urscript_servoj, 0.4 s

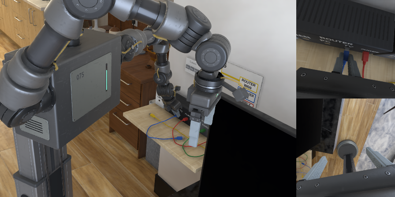R joints 148 -3 -144 92 -30 56 -172, 521 -77 1331, 0 0 -100, 0 -100 0, 110. L joints 19 91 -104 89 10 -25 -30, 155 772 850, 23 45 -87, 89 -45 0, 14. Torso joints 876. Base. Camera 700 -789 1781, -38 81 -46, 89 45 6
servoj([2.5891, -0.0508, -2.5131, 1.6110, -0.5157, 0.9818, -3.0082]) # right
rq_move(0) # right
servoj([0.3269, 1.5854, -1.8216, 1.5561, 0.1796, -0.4343, -0.5248]) # left
rq_move(223) # left
set_torso([0.876])
set_base([0.000, 0.000, 0.0000])

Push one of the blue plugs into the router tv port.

servoj([2.5885, -0.0523, -2.5130, 1.6091, -0.5159, 0.9830, -3.0081]) # right
servoj([0.3295, 1.5832, -1.8172, 1.5392, 0.1714, -0.4202, -0.5217]) # left
rq_move(255) # left
set_base([0.000, 0.000, -0.0001])
